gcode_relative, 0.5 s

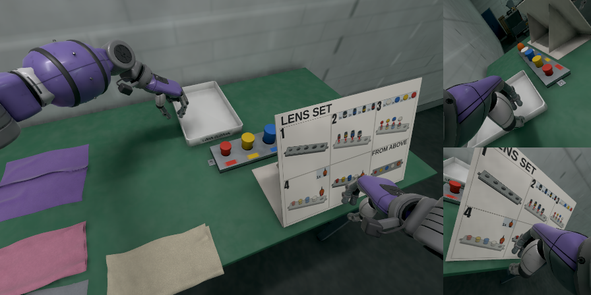R 385 -233 102, 5 0 -100, 100 0 5, 20, tips 15 29 124, 24 64 125, 6 65 125, -10 40 66. L 596 268 113, -1 0 -100, -57 82 0, 20, tips 15 -29 124, 24 -65 125, 6 -64 125, -10 -40 66. Base. Head 12 50. Camera 142 16 540, 63 13 -77, 21 -98 0

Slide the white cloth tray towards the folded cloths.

T1 G91 G1 X0.0 Y0.0 Z0.0 A0.0 B0.0 C0.0 S20.4
T2 G91 G1 X0.0 Y0.0 Z0.0 A0.0 B0.0 C0.0 S20.5
M100 (base) 6.0 0.2 -0.8
